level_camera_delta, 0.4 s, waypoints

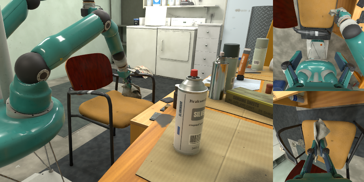R -40 397 1242, 25 88 40, -47 48 -75, 7. L -248 90 1185, 0 100 0, 84 0 -55, 96. Camera 1087, 0 33 94, 100 -1 0

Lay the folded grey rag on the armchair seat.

R472581612514502492497 L500500500
